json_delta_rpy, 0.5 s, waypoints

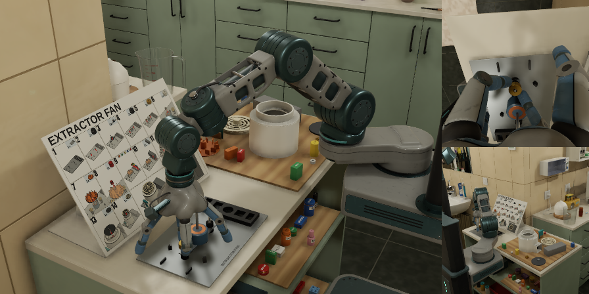R 392 519 48, 0 0 -100, 67 -75 0, 23, tips 0 -22 157, 97 0 156, 0 20 158, -97 0 156. Base. Camera -175 1286 797, 46 -75 -47, -86 -51 -1

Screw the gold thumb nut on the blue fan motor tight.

{"arm": {"position": {"x": 0.0, "y": 0.1, "z": 0.1}, "rotation": {"roll": 0.0, "pitch": 0.0, "yaw": 2.7}, "grip": 0.19, "thumb": {"thumb_x": 0.0, "thumb_y": -2.4, "thumb_z": 0.1}, "index": {"index_x": 18.9, "index_y": 0.0, "index_z": -11.3}, "middle": {"middle_x": 0.0, "middle_y": 5.5, "middle_z": -0.1}, "ring": {"ring_x": -18.9, "ring_y": 0.0, "ring_z": -11.3}}, "base": {"forward": -0.1, "left": 0.0, "turn_left": 0.0}}
